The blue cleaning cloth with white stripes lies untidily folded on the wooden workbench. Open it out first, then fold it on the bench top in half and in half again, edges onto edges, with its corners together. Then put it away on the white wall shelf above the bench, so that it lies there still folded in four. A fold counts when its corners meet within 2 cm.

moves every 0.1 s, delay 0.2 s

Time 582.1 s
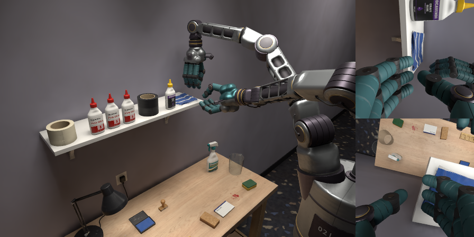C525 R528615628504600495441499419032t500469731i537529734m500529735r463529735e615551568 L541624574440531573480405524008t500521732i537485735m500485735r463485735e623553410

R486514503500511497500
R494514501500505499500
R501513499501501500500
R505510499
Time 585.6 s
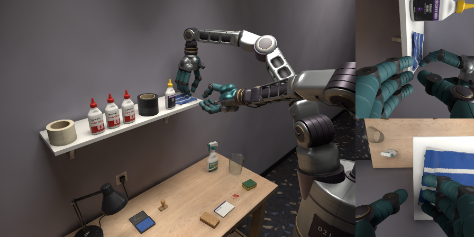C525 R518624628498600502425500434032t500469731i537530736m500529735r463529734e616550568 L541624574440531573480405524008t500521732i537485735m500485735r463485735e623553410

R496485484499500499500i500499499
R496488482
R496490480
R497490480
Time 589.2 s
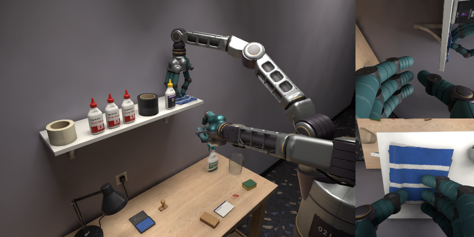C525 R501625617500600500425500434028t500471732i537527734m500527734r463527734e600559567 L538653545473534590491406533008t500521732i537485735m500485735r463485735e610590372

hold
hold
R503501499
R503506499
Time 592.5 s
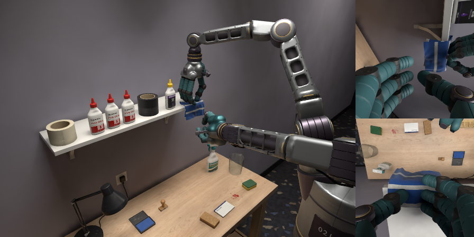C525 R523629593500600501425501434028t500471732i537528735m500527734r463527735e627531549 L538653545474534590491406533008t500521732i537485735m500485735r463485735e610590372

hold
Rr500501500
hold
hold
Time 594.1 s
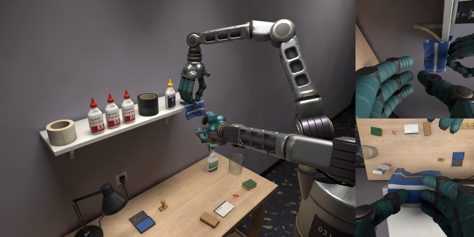C525 R523629593500600500425500434028t500470732i537527734m500527735r463527734e627531550 L538653545474534590491406533008t500521732i537485735m500485735r463485735e610590372

hold
hold
hold
hold
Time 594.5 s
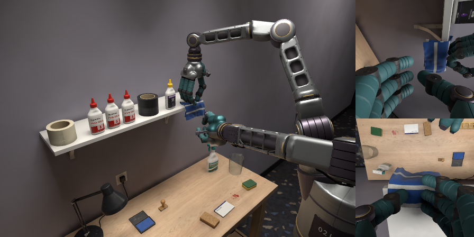C525 R523629593500600500425501434028t500471732i537527734m500527734r463527735e627531550 L538653545474534590491406533008t500521732i537485735m500485735r463485735e610590372

hold
hold
hold
hold
hold
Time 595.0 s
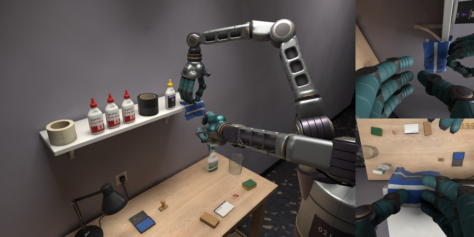C525 R523629593500600501425501434028t500471732i537527734m500527734r463527735e627531550 L538653545473534590491406533008t500521732i537485735m500485735r463485735e610590372

Rm500500501
hold
R503501501
R499501505
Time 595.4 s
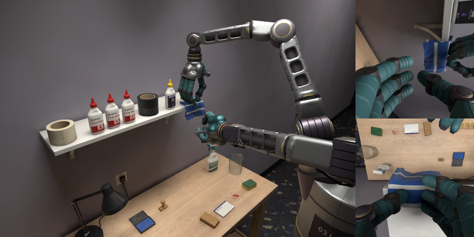C525 R523629593500600501425501434028t500470732i537527734m500527735r463527735e627531550 L538653545474534590491406533008t500521732i537485735m500485735r463485735e610590372

R494501510
R491501513
R490501513m500501500
R491502513
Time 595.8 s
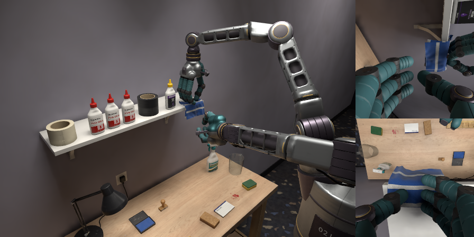C525 R521628595501600500425500434028t500470732i537527734m500526735r463527735e625534553 L538653545473534590491406533008t500521732i537485735m500485735r463485735e610590372

R491502512
R492502512
R491502513
R491502513t500500499
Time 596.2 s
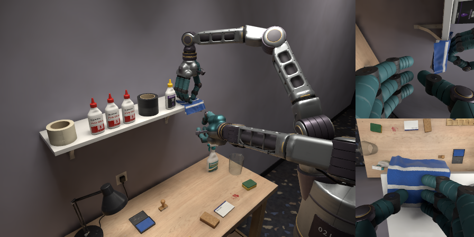C525 R516628601501600499425500434028t500470732i537527734m500527735r463527735e621540559 L538653545473534590491406533008t500521732i537485735m500485735r463485735e610589372

R491502513m500501500e484516510
R491502513
R492501512
R496502507
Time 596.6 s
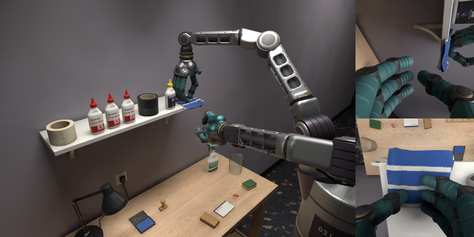C525 R512628606501600499425500434028t500471731i537527734m500527735r463527734e616545563 L538653545473534590491406533008t500521732i537485735m500485735r463485735e610589372

Rt500500501
R503501500t500499500r500501500
Rt500502500i500499500m500499500r500499500
R501501501t500505498i500497499m500497499r500497499
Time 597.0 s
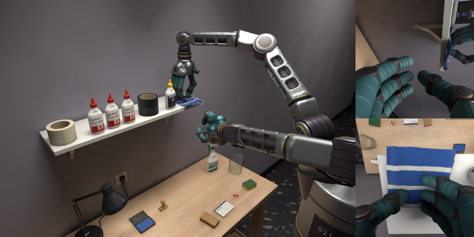C525 R509628608500600500425500434028t500471731i537527734m500527734r463526734e613548565 L538653545473534590491406533008t500521732i537485735m500485735r463485735e610590372

R498501505t500504499
R495501509
R493500511
R492500510t500500501i500500501m500500501r500500501
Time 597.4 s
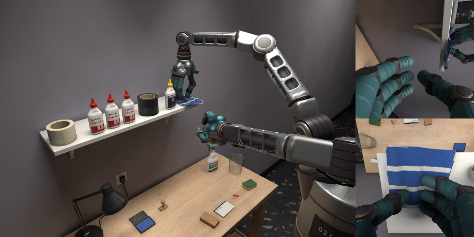C525 R508629610500600500425500434022t500474730i537525733m500524733r463524733e612549565 L538653545473534590491406533008t500521732i537485735m500485735r463485735e610590372

R493500509t500498501i500501501r500501501
R493500510m500501501
R493501510
R493501509
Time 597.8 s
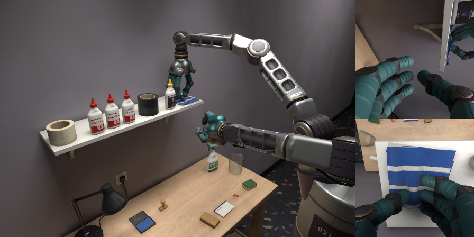C525 R504629614501600499425500434021t500474731i537525734m500524734r463523734e606555567 L538653546473534590491406533008t500521732i537485735m500485735r463485735e610589372

R497501506
hold
hold
R503500500t500498501
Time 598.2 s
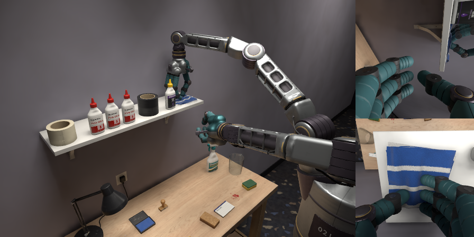C525 R501629617500600499425500434022t500473731i537525734m500524734r463523734e601560568 L538653546473534590491406533008t500521732i537485735m500485735r463485735e610589372

R503496500
R504491500t500497501i500502501m500503501r500503501
R505487500t500496501i500503501m500504501r500505501
R507485498i500504500m500504500
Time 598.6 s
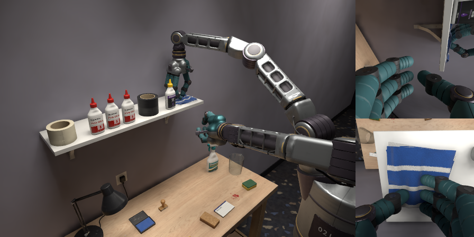C525 R501628617500600500425500434023t500472731i537525734m500524734r463524734e601560568 L538653545473534590491406533008t500521732i537485735m500485735r463485735e610590372

R515480496
R524475494
R531473492t500499500m500501500
R531474492e518481492
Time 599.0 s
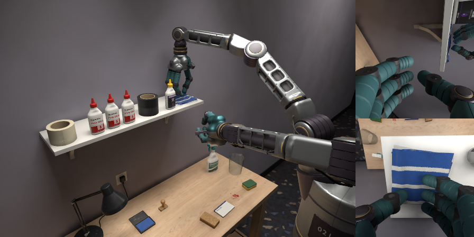C525 R505622617500600500425501434030t500469732i537529734m500528734r463528735e603557567 L537653546474534590491406533008t500521732i537485735m500485735r463485735e610590372

R521483495 L503498500
R509492498
L500500501
hold
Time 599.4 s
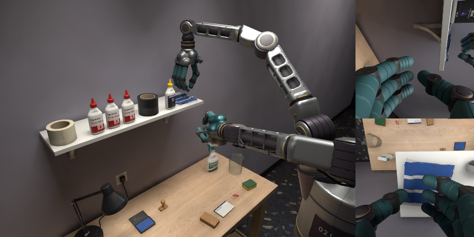C525 R514613614499600501425500434031t500469732i537529734m500529734r463528735e613546563 L538653545474534590491406533008t500521732i537485735m500485735r463485735e610590372

hold
hold
R506496498
hold
